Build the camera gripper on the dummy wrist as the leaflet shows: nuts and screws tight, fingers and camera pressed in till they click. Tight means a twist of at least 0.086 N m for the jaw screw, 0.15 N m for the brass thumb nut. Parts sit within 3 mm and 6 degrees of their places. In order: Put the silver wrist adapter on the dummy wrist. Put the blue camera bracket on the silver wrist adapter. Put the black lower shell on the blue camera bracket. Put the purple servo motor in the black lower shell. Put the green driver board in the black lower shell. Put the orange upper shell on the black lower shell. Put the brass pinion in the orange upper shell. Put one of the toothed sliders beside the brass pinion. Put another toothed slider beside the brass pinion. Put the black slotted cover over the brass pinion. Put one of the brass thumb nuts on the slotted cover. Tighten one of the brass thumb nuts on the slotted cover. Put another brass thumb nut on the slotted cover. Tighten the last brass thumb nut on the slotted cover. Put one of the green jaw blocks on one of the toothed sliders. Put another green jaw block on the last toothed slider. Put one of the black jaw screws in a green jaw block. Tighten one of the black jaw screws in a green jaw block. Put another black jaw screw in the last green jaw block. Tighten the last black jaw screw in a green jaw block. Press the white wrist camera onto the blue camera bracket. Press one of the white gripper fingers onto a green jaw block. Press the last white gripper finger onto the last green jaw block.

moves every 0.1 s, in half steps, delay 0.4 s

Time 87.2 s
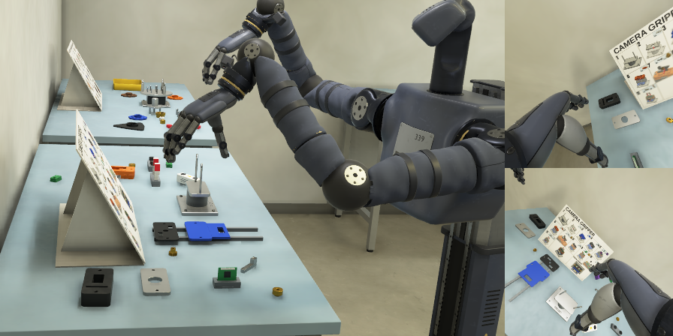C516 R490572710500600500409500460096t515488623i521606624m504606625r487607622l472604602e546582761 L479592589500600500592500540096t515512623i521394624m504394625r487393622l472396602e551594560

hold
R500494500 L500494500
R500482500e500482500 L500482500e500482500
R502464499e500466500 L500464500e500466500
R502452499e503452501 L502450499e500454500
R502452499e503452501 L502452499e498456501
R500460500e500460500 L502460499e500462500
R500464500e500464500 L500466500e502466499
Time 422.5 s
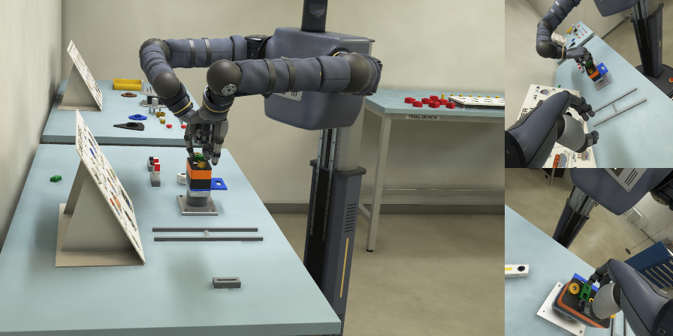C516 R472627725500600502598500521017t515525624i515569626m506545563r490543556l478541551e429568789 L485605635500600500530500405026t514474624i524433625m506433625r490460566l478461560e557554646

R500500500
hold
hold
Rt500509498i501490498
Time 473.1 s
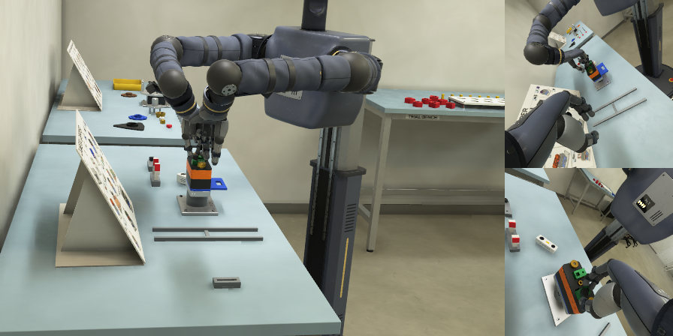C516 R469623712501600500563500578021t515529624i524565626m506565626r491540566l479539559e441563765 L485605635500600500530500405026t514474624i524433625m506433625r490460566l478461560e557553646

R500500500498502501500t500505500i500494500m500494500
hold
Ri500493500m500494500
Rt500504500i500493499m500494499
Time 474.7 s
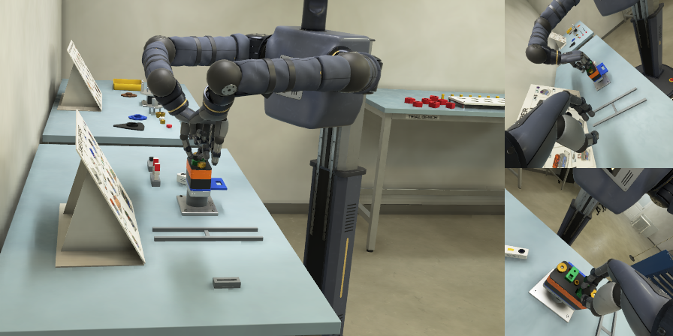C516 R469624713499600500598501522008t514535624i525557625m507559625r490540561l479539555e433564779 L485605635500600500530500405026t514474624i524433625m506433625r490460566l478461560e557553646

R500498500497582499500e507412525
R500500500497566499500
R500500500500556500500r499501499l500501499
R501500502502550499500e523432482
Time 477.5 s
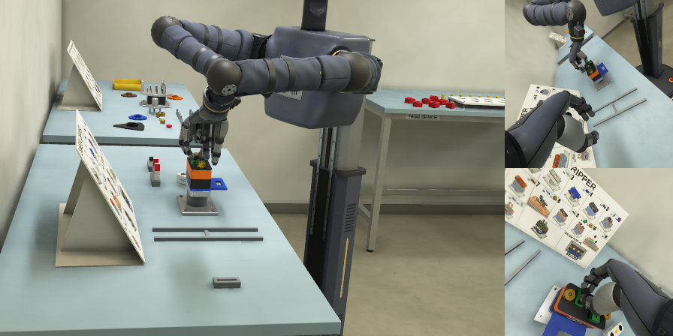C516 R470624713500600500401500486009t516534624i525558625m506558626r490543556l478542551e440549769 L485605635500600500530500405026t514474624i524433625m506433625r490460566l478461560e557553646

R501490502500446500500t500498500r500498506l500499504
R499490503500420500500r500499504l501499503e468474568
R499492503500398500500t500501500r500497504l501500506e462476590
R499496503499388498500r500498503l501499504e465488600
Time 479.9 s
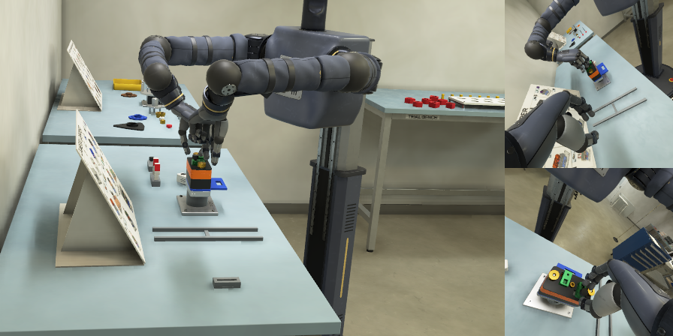C516 R469622713501600499599499514021t516529625i524565625m507564626r490540566l478539560e431565782 L485605635500600500530500405026t514474624i524433625m506433625r490460566l478461560e557553646

R498510501501464502500e517492478
R498506501501480502500e510494487
R500504500501492502500
hold
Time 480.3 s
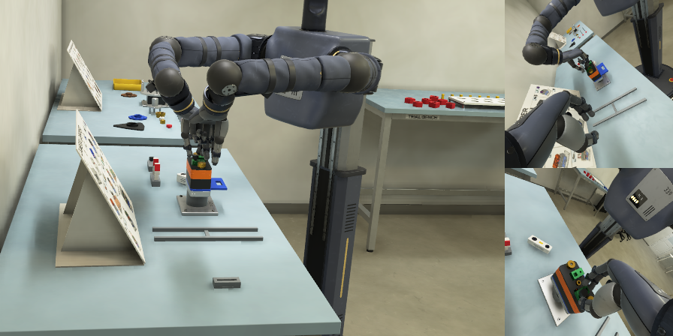C516 R469622712502600500569499572021t516529625i524565625m507564626r490540566l478539560e440564767 L485605635500600500530500405026t514474624i524433625m506433625r490460566l478461560e557553646

hold
Rt499502500i500498500m500497500
Rt499506500i500495500m500494500
R500500500i500495500
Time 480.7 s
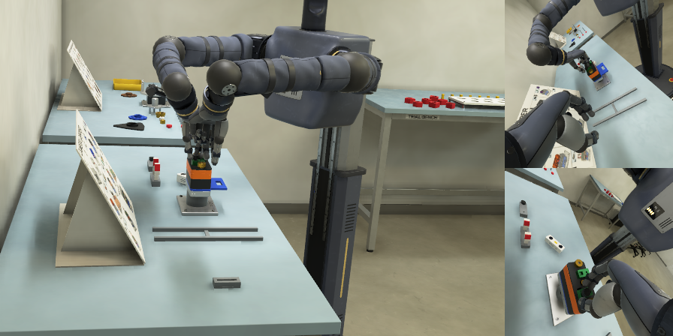C516 R469624712501600500555500584021t516529625i524565625m507564626r490540566l478539560e443563764 L485605635500600500530500405026t514474624i524433625m506433625r490460566l478461560e557553646

Rt500506500i500495500m500494500
R500500500498502501500t500501500i500494500m500499499
R500500500498506501500
R498502501500526500500t500503499i500498500m499497499
R498502501500550500500t501510498i499498499m499494499r500500499l500500499
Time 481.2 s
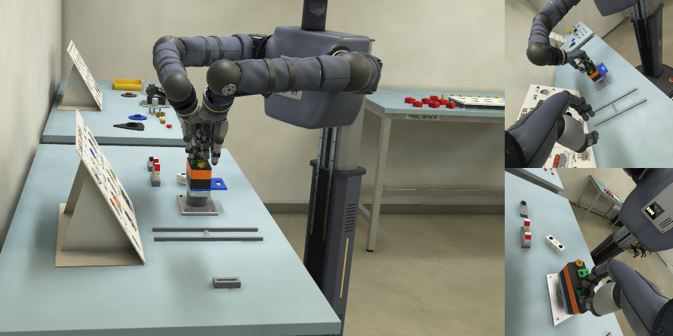C516 R469624712501600500555500584013t515533625i524561626m507561626r490540566l478539560e443563764 L485605635500600500530500405026t514474624i524433625m506433625r490460566l478461560e557553646

R499500503500578500500t502514496i499497498m499492498r500500497l501500497e465506554
R499500503500602500500t502514496i498496498m500492497
R497500503499614498500t502514495i498494498m500491496r500500497e451500593
R497500503499616498500t502515495i498493497r500500497l501500498
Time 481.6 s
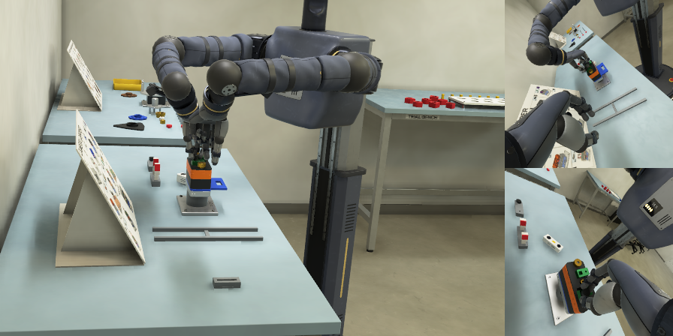C516 R469624712500600500562500579011t514532625i524557626m507560626r490540566l478539560e442563765 L485605635500600500530500405026t514474624i524433625m506433625r490460566l478461560e557553646

R499500503500616500500m499490495l501500498e462484599
R499500503500614500500r500500497l500500498e472468592 Le500498500
R499500503497606499500i499493498r500500497l500500498
R500500500497598499500m500491496l500500498e495430550
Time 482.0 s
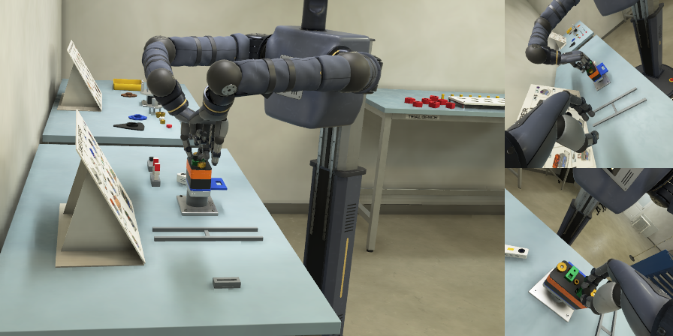C516 R469624712500600500598500522009t514535625i524558625m506560626r490540563l479539557e433564779 L485605635500600500530500405026t514474624i524433625m506433625r490460566l478461560e557553646

R500498500497582499500r500501497l500501498
R500500500498568501500e516408502
R500500500500558500500
R501500502502550499500r500501499l500501499e522434484
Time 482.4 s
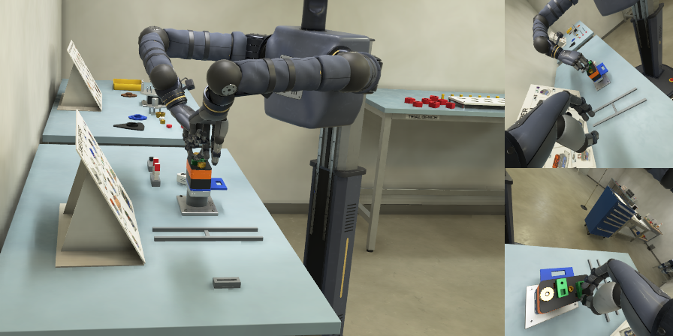C516 R469624713500600501582501443008t514535625i524558625m506559626r490540560l479539554e426559798 L485605635500600500530500405026t514474624i524433625m506433625r490460566l478461560e557553646

R501500502502550499500e506484498
R501500502500558500500
R498500501500568500500r499501499l500501499
R497500499498582501500
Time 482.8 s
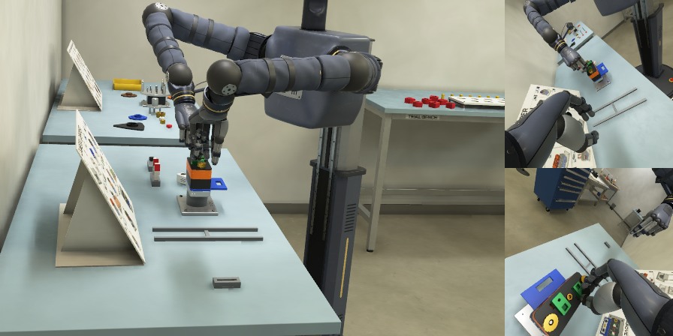C516 R469624713500600500542500409008t515535625i524557625m506559626r490541557l479540552e429540799 L485604635500600500530500405026t514474624i524433625m506433625r490460566l478461560e557553646

R499500498498596501500
R501500497500606500500e514526426
R500500496500610500500
R501500497501606502500e534512403
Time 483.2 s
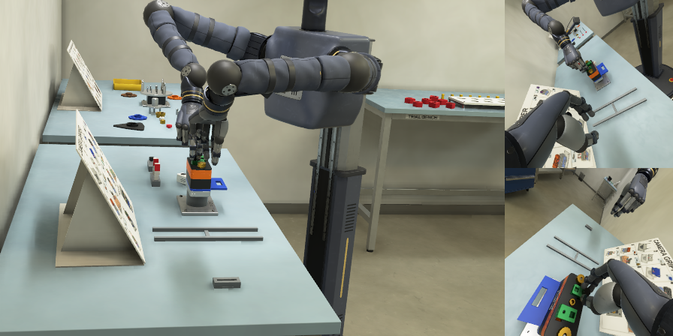C516 R469624713501600501502501400008t515535625i524557625m506559626r490542556l478541551e429541799 L485605635500600500530500405026t514474624i524433625m506433625r490460566l478461560e557553646

R502500499501596502500
R500500500503576501500
R500500500503558501500e527498451
R500500500502540499500
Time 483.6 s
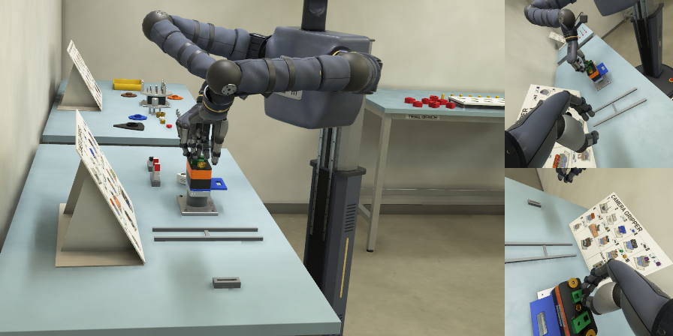C516 R469624713501600500433500426008t514535625i524557625m506559626r490542556l478542551e431548786 L485604635500600500530500405026t514474624i524433625m506433625r490460566l478461560e557553646

R500500500500524500500
R500500500500512500500
hold
hold
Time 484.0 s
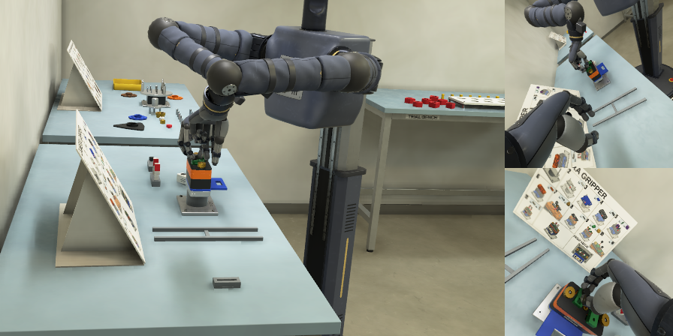C516 R470624713501600499403500474008t514535625i524557625m506559626r490542556l478542551e438550772 L485605635500600500530500405026t514474624i524433625m506433625r490460566l478461560e557553646

Rt501511496i498495498m500493497r500501500
Rt500504499i499498499m500498499
R498500501t500499500i500501500m500501500r500499500
R498500501500498500500t500498500i501502500m500502500r500499500
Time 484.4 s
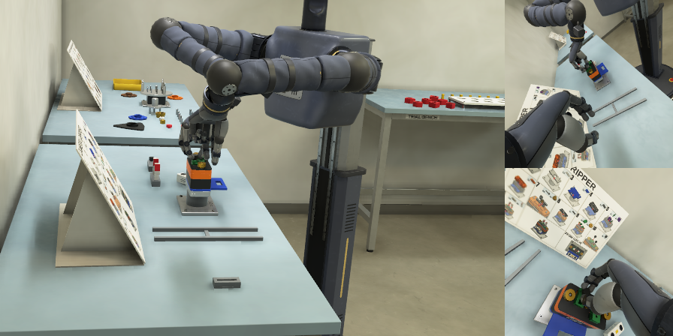C516 R470624713500600499401500486008t514535625i524557625m506559626r490542556l478542551e440551769 L485605635500600500530500405026t514474624i524433625m506433625r490460566l478461560e557553646

R499498503500494500500t500497500i500503500m500503500
R499496503500486500500t500496500i500504500m500504500
R499492503500466500500t501496500i500505500m500505500r500499502l501498504e491480524
R499488503500444500500i500504500m500503499r500499506l500499503e481472543
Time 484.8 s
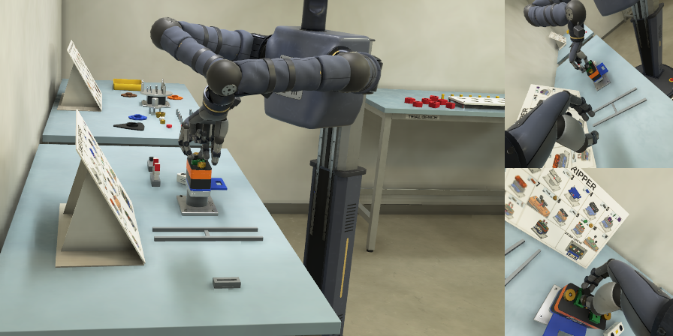C516 R470624713501600500401500486010t514534625i524558625m506560626r490542556l478542551e440551769 L485605635500600500530500405026t514474624i524433625m506433625r490460566l478461560e557553646

R499490503500420500500t501499500m500501499l501498506e468478568
R499492503500398500500l500499503e462482590
R499496503500388500500r500500502l500500503e462486603
R499498503497388499500r500500502l500500502
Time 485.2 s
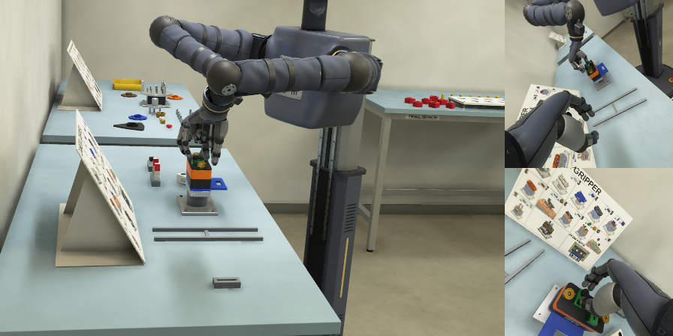C516 R469623713501600500404500473019t514529625i524562625m506564626r490541556l478541551e438549772 L485605635500600500530500405026t514474624i524433625m506433625r490460566l478461560e557553646

R499500503497398499500r500500502e482488580
R500500500499408498500r500500502
R499498498499422498500r500500502l501500501
R499498498499436498500r500500502
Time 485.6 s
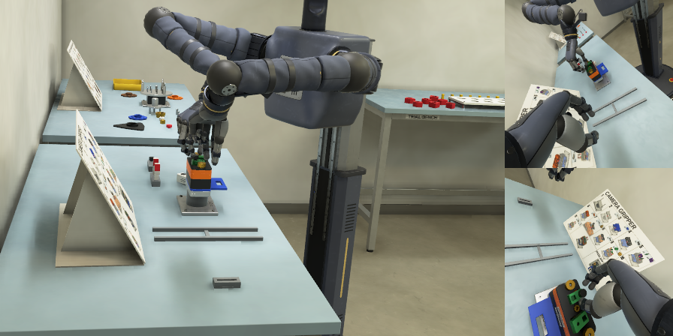C516 R469622713500600501443501418022t515528625i524565625m506565625r490540562l478540557e431544789 L485605635500600500530500405026t514474624i524433625m506433625r490460566l478461560e557553646

R497498499497446499500
R497500499498450501500l500499501e491524510
R497500499500448500500e480566515
R498502501500440500500
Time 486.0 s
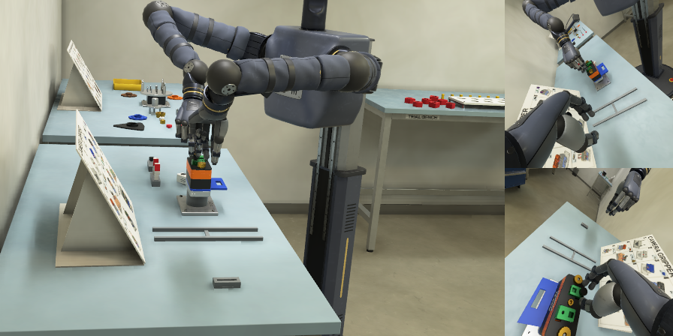C516 R469622713500600501508501400022t515528625i524565625m506565625r490540565l478540558e429540800 L485604635500600500530500405026t514474624i524433625m506433625r490460566l478461560e557553646

R498500501500428500500
R500500500500412500500
R502500499500400500500
R503500497500392500500
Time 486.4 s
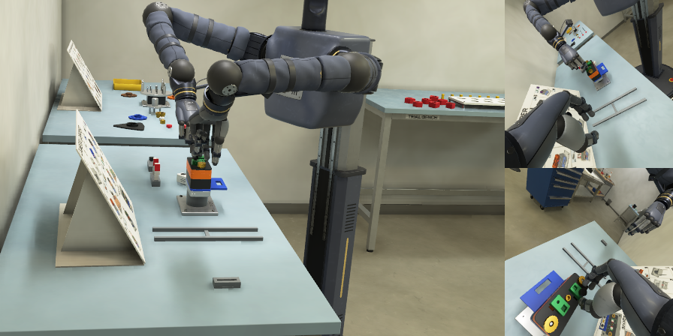C516 R469622713500600500546500411022t515528625i524565625m506565625r490540566l479539560e428544802 L485605635500600500530500405026t514474624i524433625m506433625r490460566l478461560e557553646

R501500497500386500500
R502500499500384500500e537514397
R502502499500388500500
R501502497501398502500e545486411
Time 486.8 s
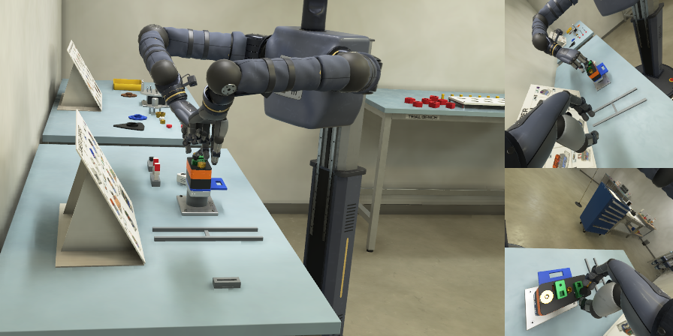C516 R468622713500600500589500454022t515528625i524565625m506565625r490540566l478539560e427560797 L485604635500600500530500405026t514474624i524433625m506433625r490460566l478461560e557553646

R500506500502410504500
R500508500500426504500e534488446
R500510500499446503500e524492464
R497508499501464502500
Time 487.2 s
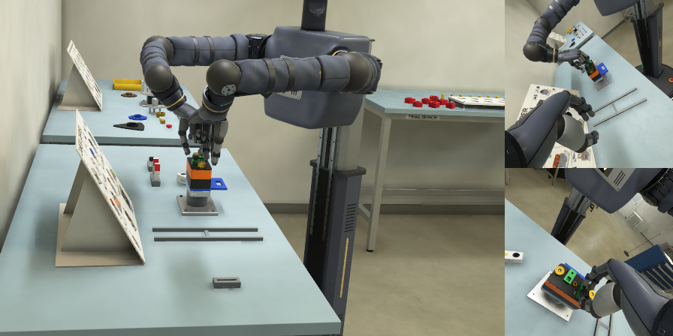C516 R469622713501600499594499534022t515528625i524565625m506565625r490540566l478539560e434565777 L485605635500600500530500405026t514474624i524433625m506433625r490460566l478461560e557553646

R498508501501480502500
R500506500501492502500
hold
hold
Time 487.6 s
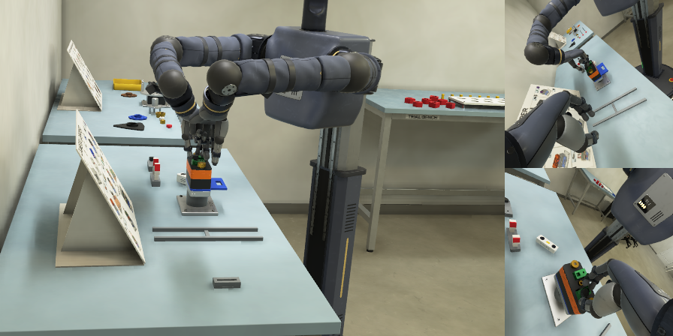C516 R469623713501600499562500578022t515528625i524565625m506565625r490540566l478539560e441563766 L485605635500600500530500405026t514474624i524433625m506433625r490460566l478461560e557553646

Rt500503500i500498500m500498500
Rt500506500i500495500m500495500
Rt500506500
Rt500506500i500495500m500495500
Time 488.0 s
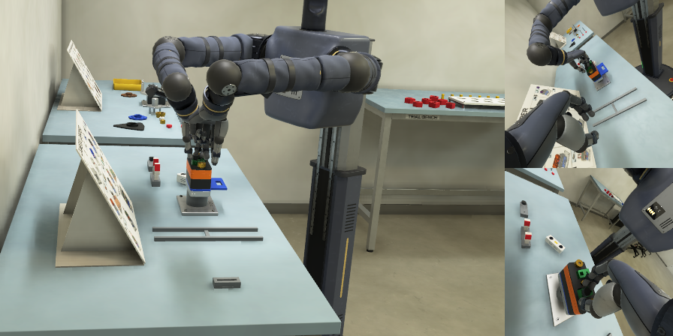C516 R469624713501600500555500584022t515528625i524565625m506565625r490540566l478539560e442563764 L485605635500600500530500405026t514474624i524433625m506433625r490460566l478461560e557553646

R501500502500502500500t500506500i500495500m500497500
R501500502500506500500t500501500i500495500m500500499
R498500501500526500500t500503499i499498500m500498499
R498500501500550500500t501509497i499498499m500495498r500500499l501500499
R498502501500578500500t502514495i498496498m500493498r500500497l501500497e464504553 Le500498500
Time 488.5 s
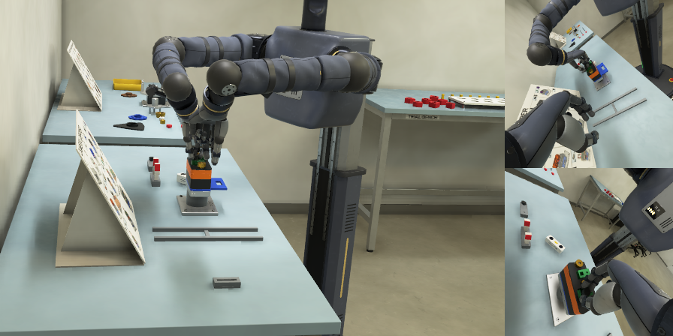C516 R469624713500600500555500584012t515534625i524560625m506561626r490540566l478539560e442563764 L485605635500600500530500405026t514474624i524433625m506433625r490460566l478461560e557553646

R498500501498602501500t502513496
R499500503498614501500t502513496i499494498m499492497r500500497e451496593
R499500503499616498500t502514496m499491497r500500497l501501497
R498500501499616498500t502515495i499493497m499490496e463486601
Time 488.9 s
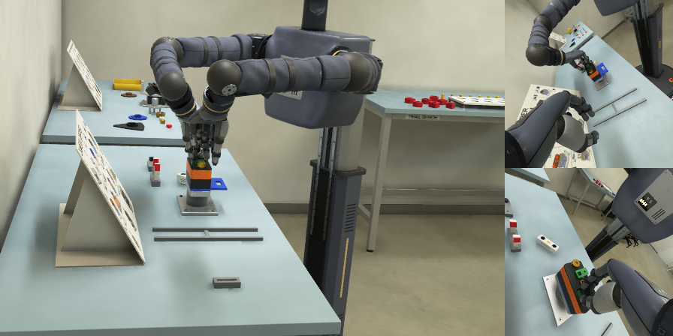C516 R469624713500600500570500571010t514534625i524558626m507561626r490540566l479539560e440564767 L485605635500600500530500405026t514474624i524433625m506433625r490460566l478461560e557553646

R498500501499614498500r500500497e473468590
R498500501498606501500m500491496r500501497l500500498
R500500500498598501500t502515495l500500498e495430550
R500498500497582499500e507414525
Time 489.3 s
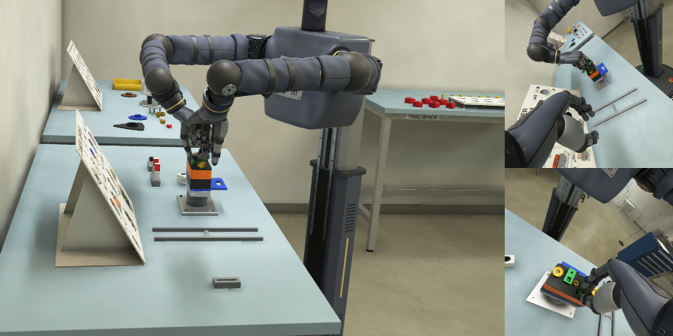C516 R469624713499600500600501501008t515536625i524558625m506561626r490540562l479539556e430564785 L485605635500600500530500405026t514474624i524433625m506433625r490460566l478461560e557553647

R500498500497568499500r500501498l500501498
R500500500500558500500
R501500502500550500500e522438484
R501500502502546499500r499501499l500501499e504488498
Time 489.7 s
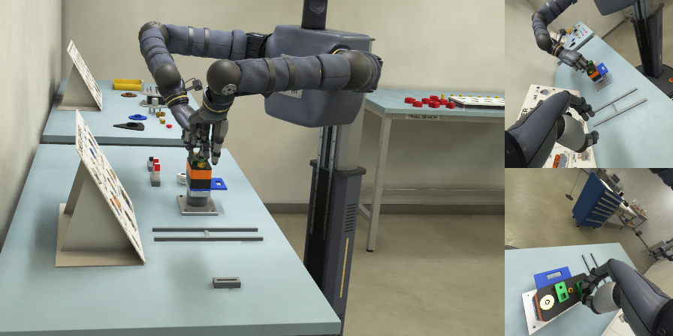C516 R469624713500600501571501430008t515536625i524557625m506560626r490541559l479540553e426554800 L485605635500600500530500405026t514474624i524433625m506433625r490460566l478461560e557552646

R501500502502554499500
R498500501500566500500
R499500498498582501500
R500500496498594501500
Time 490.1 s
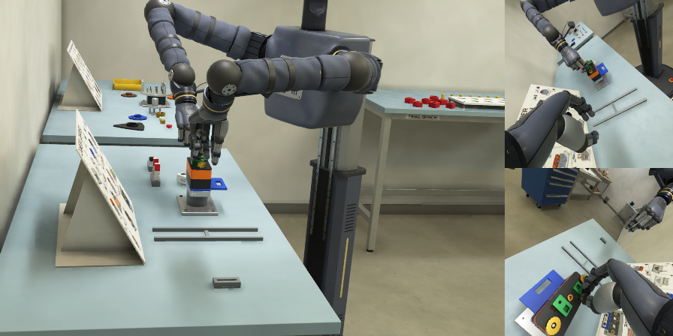C516 R469624713500600500534500406008t515536625i524557625m507560626r490542557l479541551e430537799 L485605635500600500530500405026t514474624i524433625m506433625r490460566l478461560e557553647

R500500496500604500500e513526429
R500500496500610500500
R499500498501606502500e534514403
R499500498501598502500
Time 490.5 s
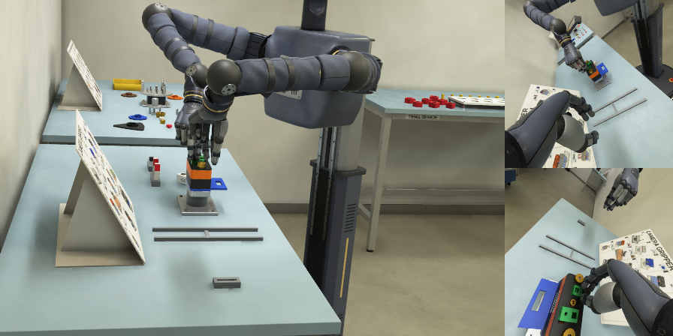C516 R469624713501600500487501401008t515536625i524557625m507561626r490542556l478541551e428544798 L485604635500600500530500405026t514474624i524433625m506433625r490460566l478461560e557553646

R500500500503580501500e535510429
R500500500503562501500e528496449
R498500501503542501500
R498500501501524502500
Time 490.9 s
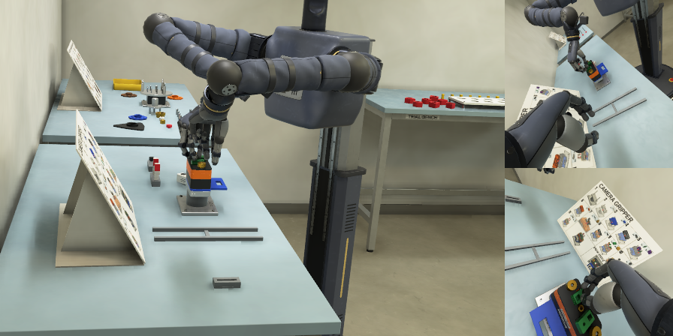C516 R469624713501600499422500438008t515536625i524557625m507561626r490542556l478542551e433549782 L485604635500600500530500405026t514474624i524433625m506433625r490460566l478461560e557553646

R498500501500512500500
hold
hold
Rt501509497i499497499m500495498
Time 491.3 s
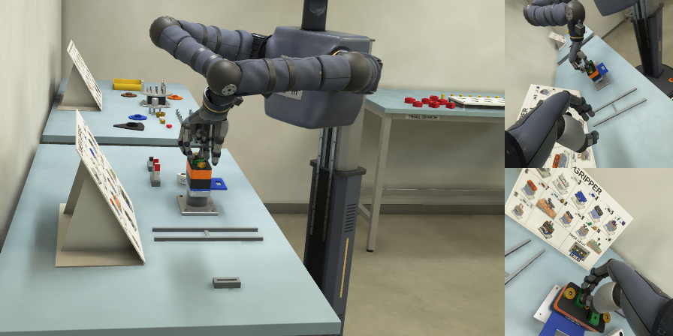C516 R470624713500600500402500480008t515536625i524557625m507561626r490542556l478542551e439550770 L485605635500600500530500405026t514474624i524433625m506433625r490460566l478461560e557553646

Rt500501500i500499500m500499500
Rt500499500i500501500m500501500
R498500501500498500500t500498500i500503500m500503500
R499498503500494500500t500497500i500504500m500504500
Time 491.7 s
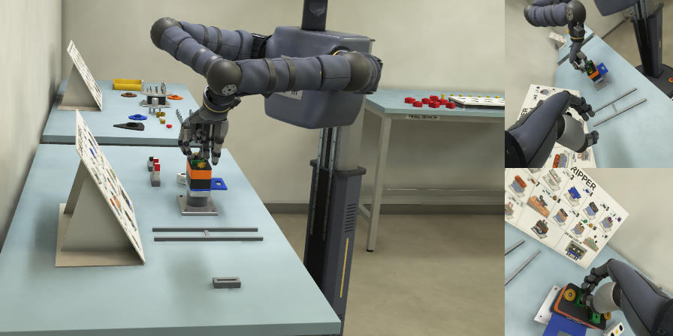C516 R470624713500600499401500486008t515536625i524557625m507560626r490542556l478541551e440551769 L485605635500600500530500405026t514474624i524433625m506433625r490460566l478461560e557553646

R500496504500486500500t500494500i500506500m500505500r500499502l500499501
R500492504500466500500t500495499m500502499l500499503e486480528
R499490503500444500500t500497499i499503500r500499506e480476544
R499490503500418500500r500499504l501499505e472474566
